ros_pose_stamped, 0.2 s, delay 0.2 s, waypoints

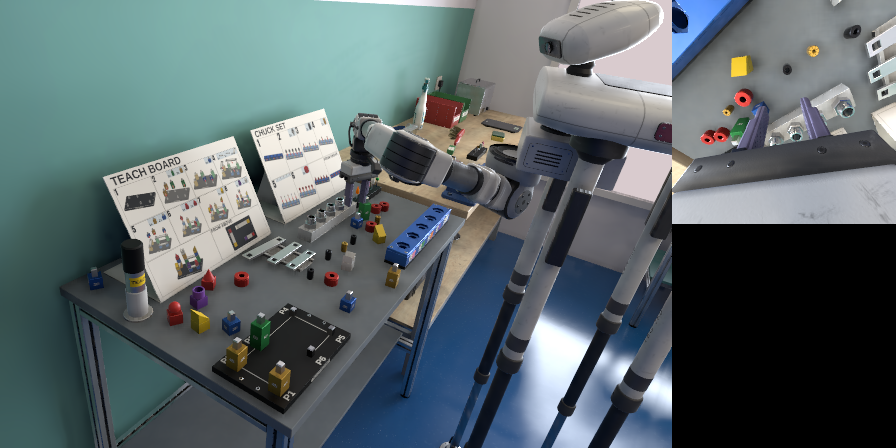R 630 -45 1009, -1 1 -100, 51 86 0, 46. Base. Camera 304 1162 1579, 26 -85 -47, -93 -35 12
pose: {position: {x: 0.6296, y: -0.0452, z: 1.0086}, orientation: {x: -0.262, y: -0.965, z: -0.002, w: 0.004}}
gripper: {position: 0.0455}
base: {forward: 0.0000, left: 0.0000, turn_left: 0.000}

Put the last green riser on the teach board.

pose: {position: {x: 0.6269, y: -0.1149, z: 1.0077}, orientation: {x: -0.283, y: -0.959, z: 0.000, w: 0.000}}
base: {forward: 0.0001, left: 0.0002, turn_left: 0.000}
